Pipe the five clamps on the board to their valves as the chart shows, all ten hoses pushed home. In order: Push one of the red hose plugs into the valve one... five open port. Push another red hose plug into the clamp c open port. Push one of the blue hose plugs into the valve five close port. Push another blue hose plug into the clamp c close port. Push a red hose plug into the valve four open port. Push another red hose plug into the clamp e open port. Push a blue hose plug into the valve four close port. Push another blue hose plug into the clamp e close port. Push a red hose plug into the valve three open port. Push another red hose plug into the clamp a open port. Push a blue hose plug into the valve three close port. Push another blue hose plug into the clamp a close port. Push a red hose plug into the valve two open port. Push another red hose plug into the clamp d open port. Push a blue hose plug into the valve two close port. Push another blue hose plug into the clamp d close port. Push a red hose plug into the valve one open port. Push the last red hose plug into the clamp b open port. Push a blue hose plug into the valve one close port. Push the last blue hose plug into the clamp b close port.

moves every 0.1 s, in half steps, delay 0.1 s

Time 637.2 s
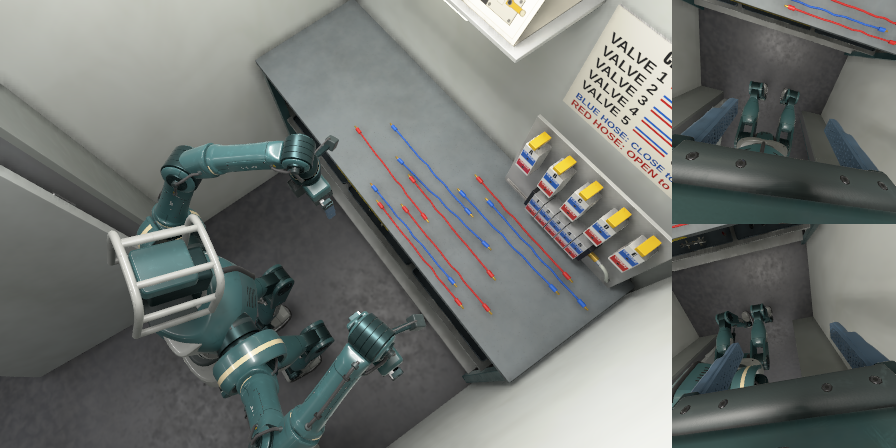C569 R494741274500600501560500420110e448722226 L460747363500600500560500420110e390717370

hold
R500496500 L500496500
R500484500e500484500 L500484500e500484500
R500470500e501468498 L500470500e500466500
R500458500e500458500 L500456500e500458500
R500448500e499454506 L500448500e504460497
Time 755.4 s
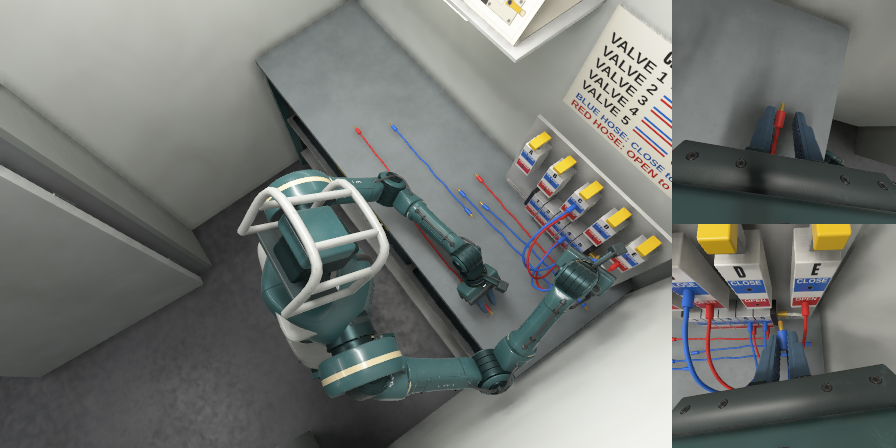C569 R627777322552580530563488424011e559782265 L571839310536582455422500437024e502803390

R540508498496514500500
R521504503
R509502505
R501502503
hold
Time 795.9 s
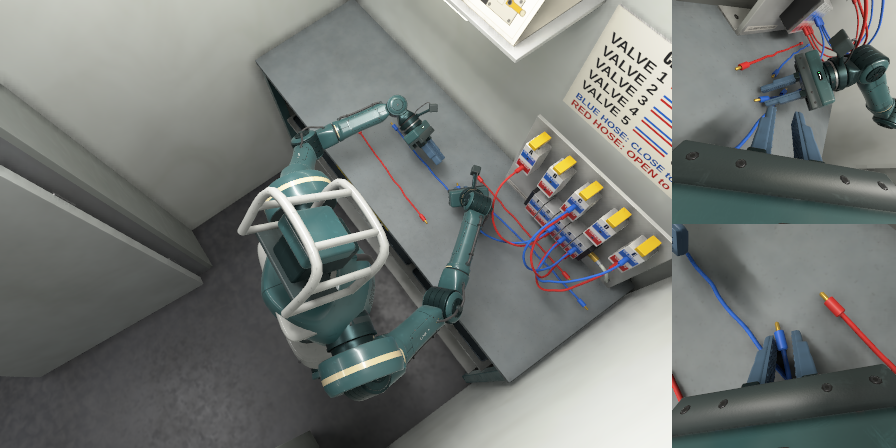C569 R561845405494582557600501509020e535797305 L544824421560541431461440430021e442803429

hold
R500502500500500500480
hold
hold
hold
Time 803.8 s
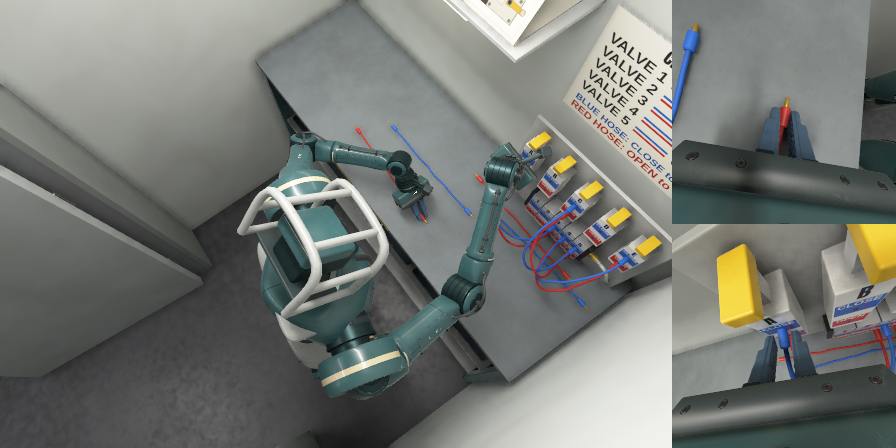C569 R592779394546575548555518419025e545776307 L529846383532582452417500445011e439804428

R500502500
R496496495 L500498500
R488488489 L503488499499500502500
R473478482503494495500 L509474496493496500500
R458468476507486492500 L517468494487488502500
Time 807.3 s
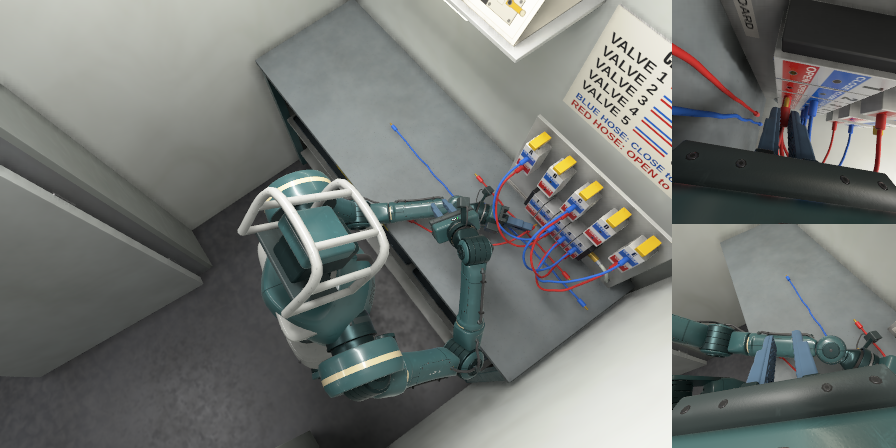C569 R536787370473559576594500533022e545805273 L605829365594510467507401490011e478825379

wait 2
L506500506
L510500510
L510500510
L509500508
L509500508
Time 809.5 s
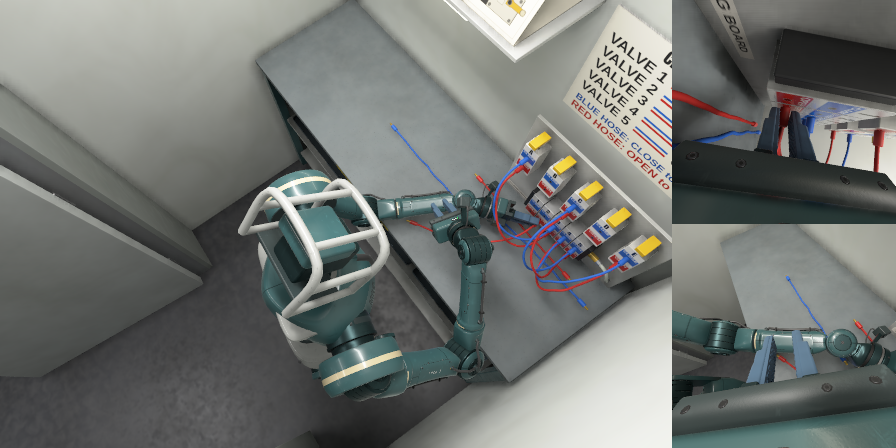C569 R536786370473559576594500533022e545804273 L610829369594510467507401490022e483822381

hold
L495500501
L485498503
L465496510
L440494516
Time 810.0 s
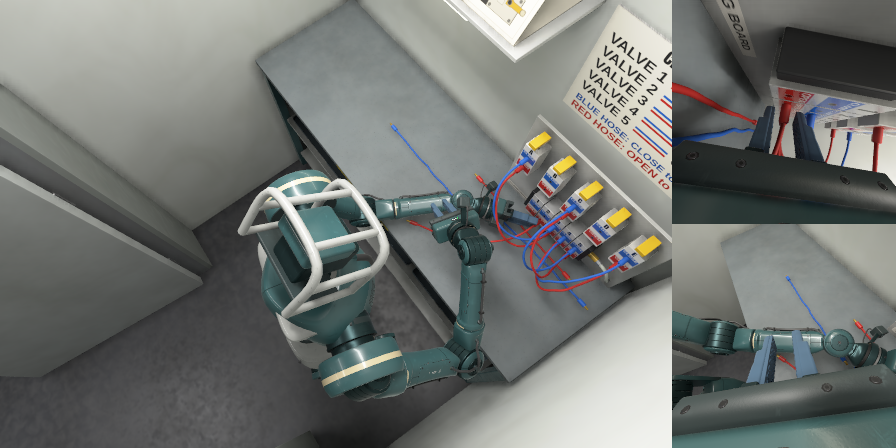C569 R536786370473559576594500533022e545804273 L607829369594510467507401490024e479824382

R496510502498494499504 L417494524502500501500
R490526506495488497500 L401492533503502499500
R481548510491478492500 L398490541508506498497
R472570516485468489500 L408490549517512498500
R470582520484462488500 L423492555527520497500
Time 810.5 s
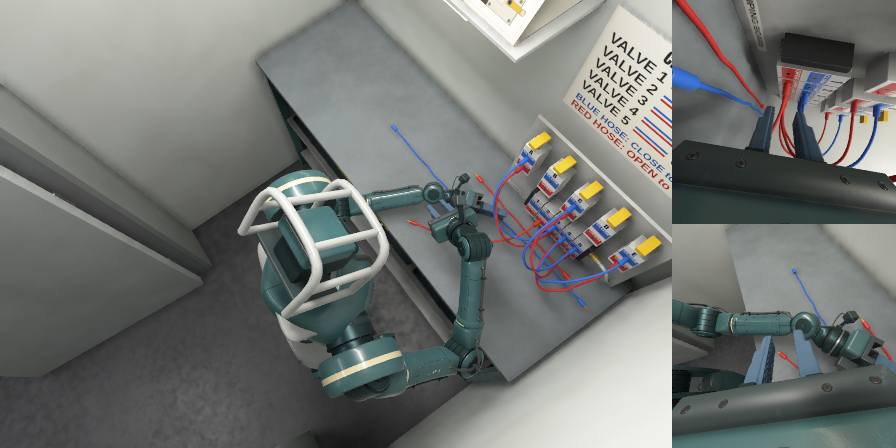C569 R533794372466564569589498545026e545804275 L582827377593512465507401485021e455828392

R469584517482460487500e492498534 L437492561534526497500
R469584517483462486500 L447494564540530495500
R469586517485464487500 L449494565542532494500
R476592514485468489500 L449494565542532494500
R483598509489474491500 L449494565542532494500
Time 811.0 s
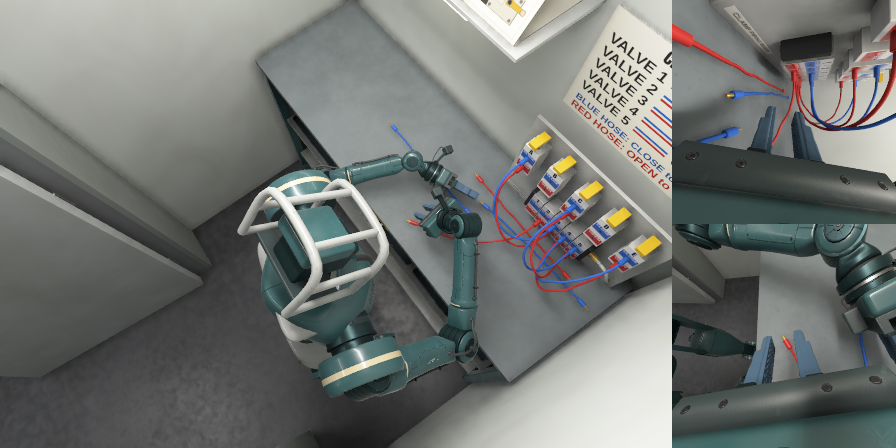C569 R525818377454578543567498574026e542804285 L565826394582525448496413451021e447819411

R490592506492480493500 L449496565541530496500
R494572503493488496500 L448496562541530496500
R496544502497494498500 L452496560540530495500
R498518499 L456498558537526496500
L464498544529520498500
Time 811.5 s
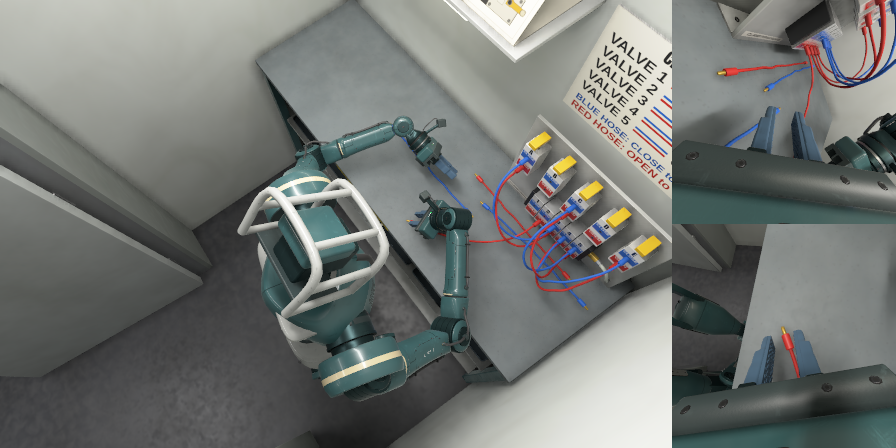C569 R522837378452582532556501583026e539806287 L551824411567544440474438426021e443809424

L474498529519514499500
L487498518512508500500
L496500507
hold
L500502500500500500500
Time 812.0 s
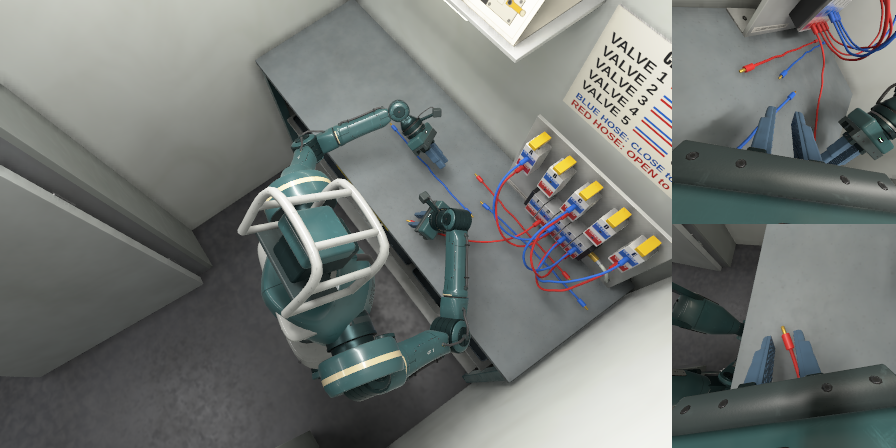C569 R522837378452582532556500583026e539806287 L546824417561552441467449421021e442805427

L500500500
R501508503
R502522504
R502530504501498498500
R501528503
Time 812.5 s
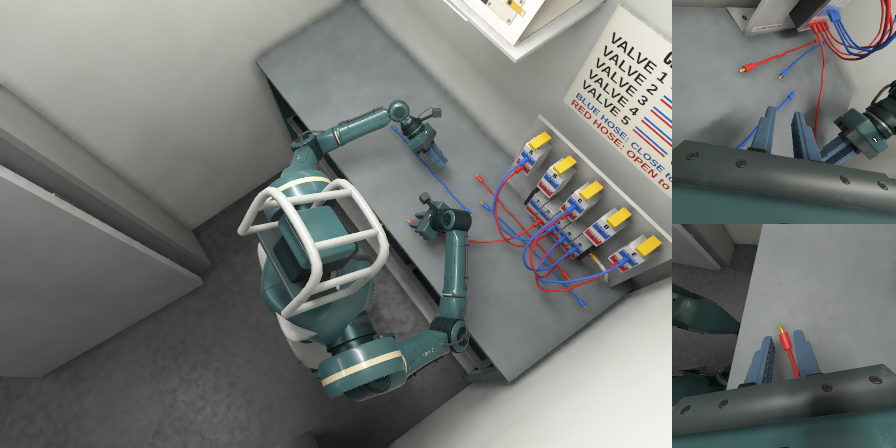C569 R523841378452582532556500583026e538807287 L546824417561552441467449421021e442805427

R502524501500500500500
R500520500
R500514500
R500506500
R500506500
R500506500498500499475
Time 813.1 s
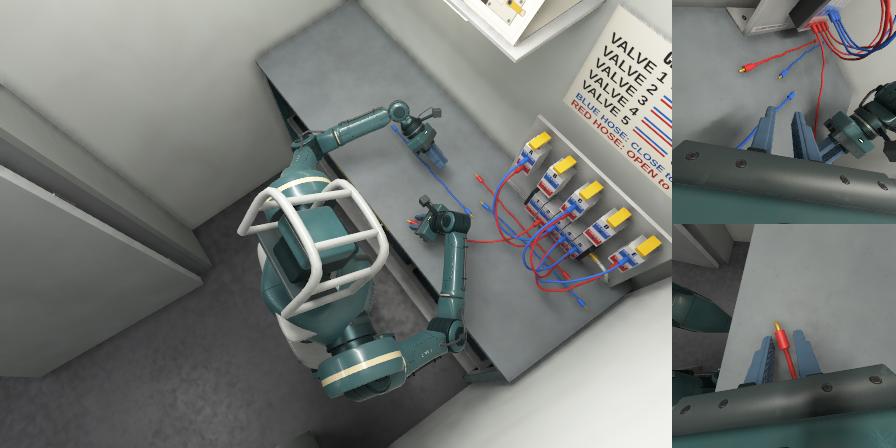C569 R523845378452582532556500583026e537808287 L546824417561552441467449421021e442805427

hold
hold
hold
hold
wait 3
R500496500 L510502490505508499500
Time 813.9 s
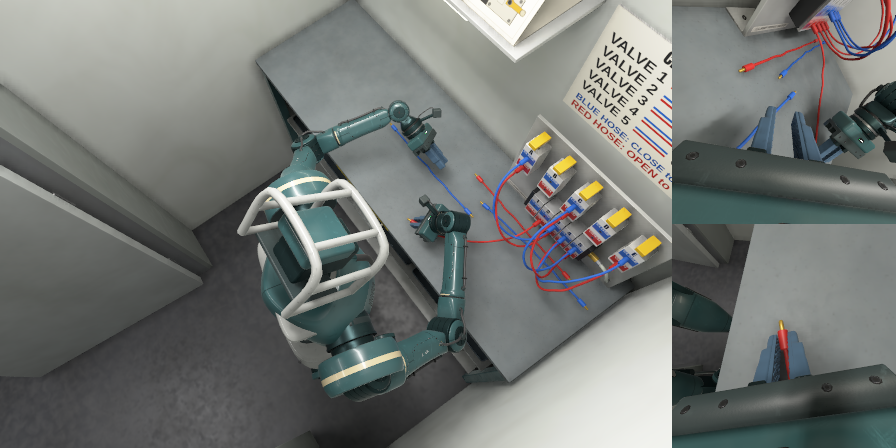C569 R523845378452582532556500583012e537808288 L546824417561552441467449421021e442806427

R500484500500502500500 L525506477511514497500
R506462497503508502500 L542508459521522496500
R514448492506518501500 L552510445529532494500
R523440488506530501500 L561510438532536493500
R531436483508540502500 L561510438532536493500
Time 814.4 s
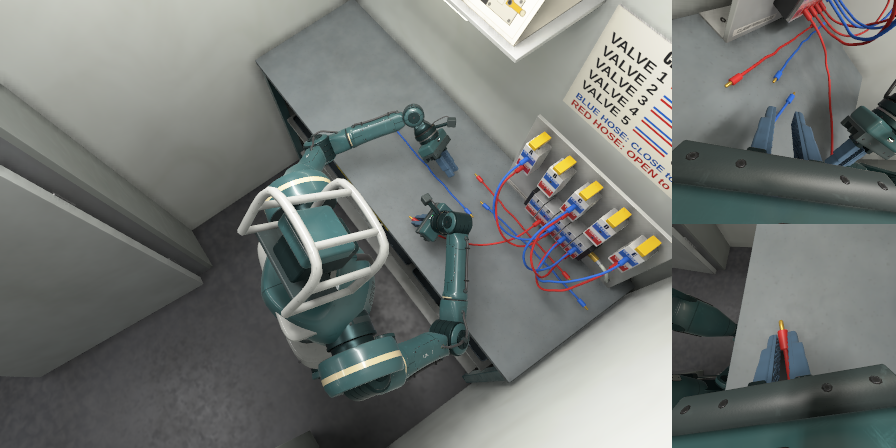C569 R525837377456581539564498577012e539808282 L556826407551561439448464422021e459806425

R535436479512546502500 L561510438532536493500
R536438477512550502500 L562512436532536493500
R539438476512552502500 L565516436530534492500
R541438477512552502500 L566522434527532493500
R541438477512552502500 L568532433524526495500
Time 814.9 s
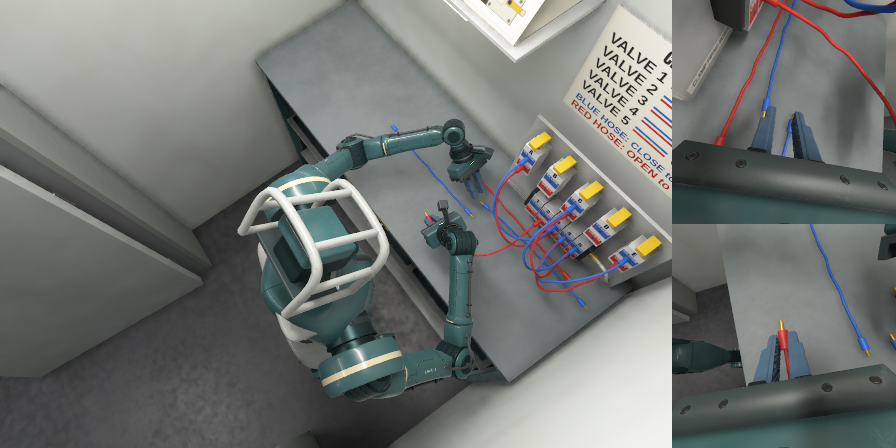C569 R535819371478575563592493539012e540811269 L574830390534575444422489438021e484801417

R539438476512552502500 L567540435519520495500
R539438476512552502500 L553536447514514496500
R539438476512550502500 L536524465508508498500
R540438474512552502500 L517512482505504499500
R542438475512552502500
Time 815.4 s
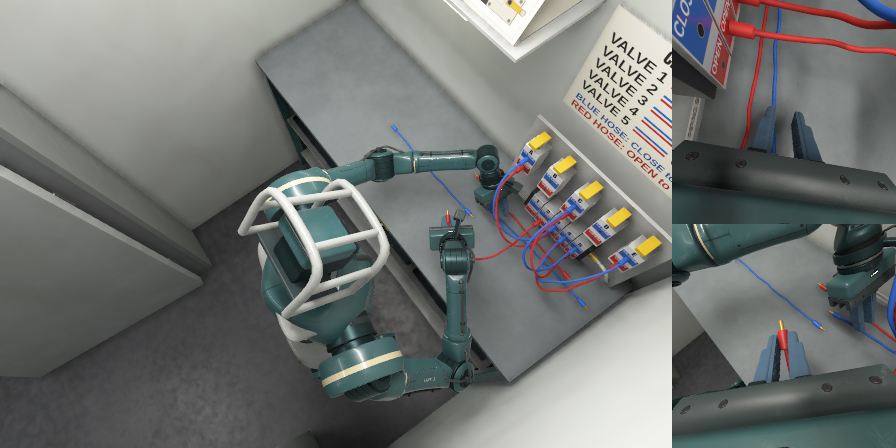C569 R546801364511566574599494490012e540812265 L588838376528582450413499451021e498798406

R543440474512550502500
R548444472510548503500
R565454468507544504500
R580466461503538502500
R600480454499532502500
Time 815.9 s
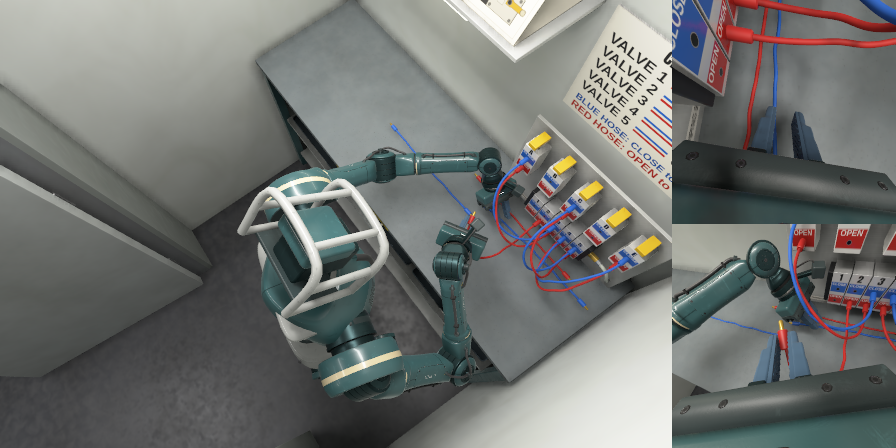C569 R561787356542561568585500448012e542808268 L588838376528582450413500451021e498798406

R614488450496528502500
R620492447495524504500
R620494447495524504500
R620498451494522506500
R617502456491520508500
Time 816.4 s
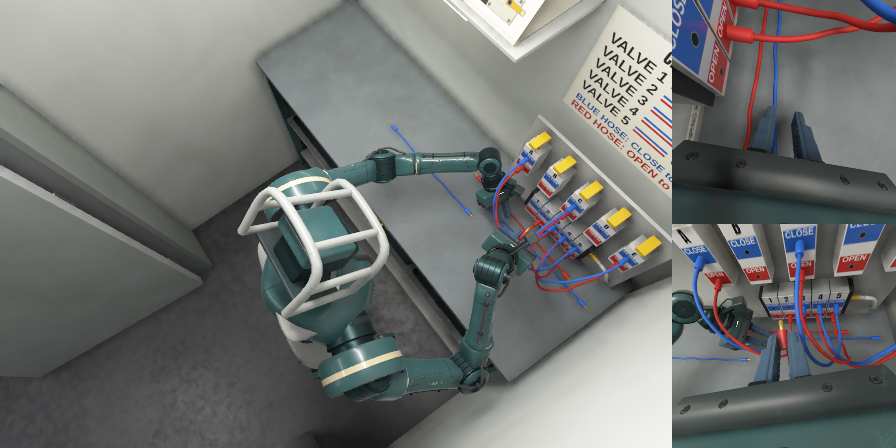C569 R593784343555565553569500428012e549801263 L588838376528582450413500451021e498798406

R606514471488518514500
R596524486486514517500
R575528502485510519500
R556528511486506517500
R535520511491502508500
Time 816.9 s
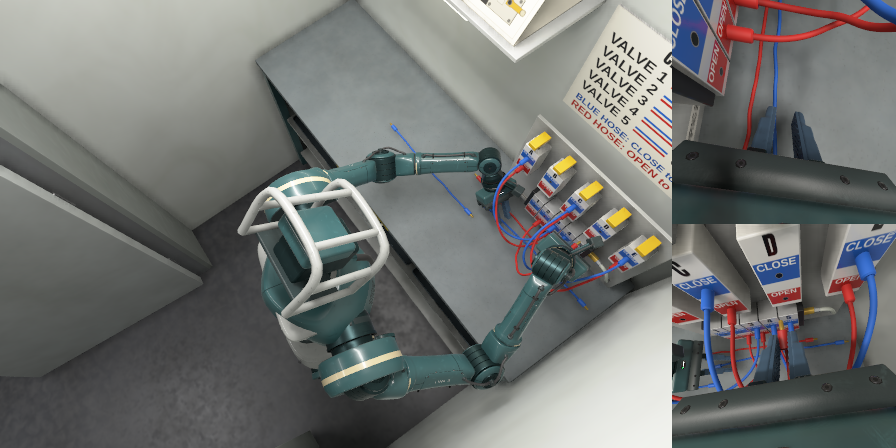C569 R619789338550578537559501419012e556789270 L588838376528582451413500451021e498798406

R518510508496500502500
R506504506497500501500
hold
hold
hold
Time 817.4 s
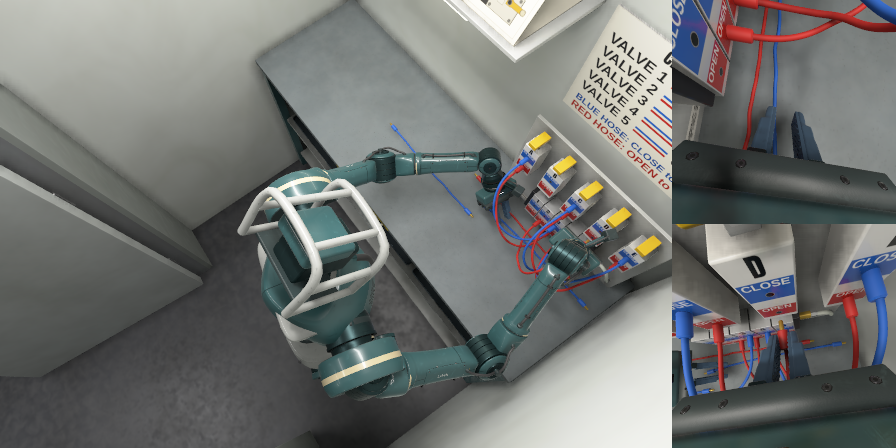C569 R623791339548581534558500419012e556787272 L588838376528582450413500451021e498798406

hold
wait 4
R505500503
R509498505500502500500
R510498506
R509498508
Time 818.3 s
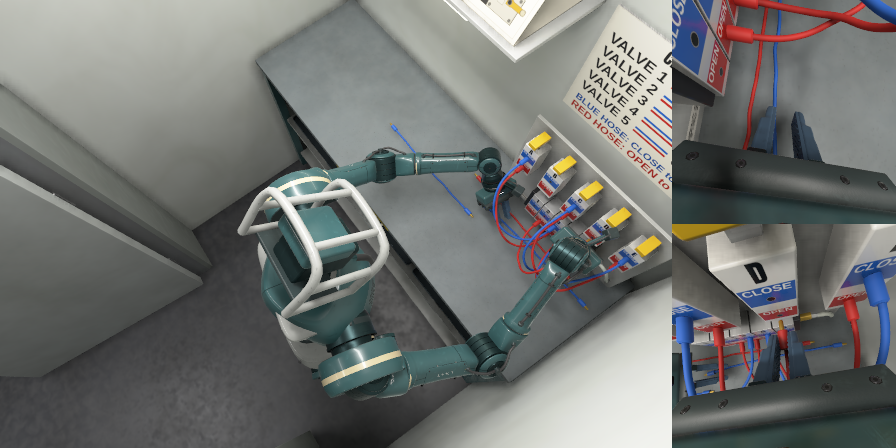C569 R624791340548581534558500418012e557786273 L588838376528582450413500451021e498798406

R509500508
R512500507501500498500 L502502501500498500500
R514500508 L505510503498484499500
R516500512 L511520504497470501500
R520500514 L512528507499468502500
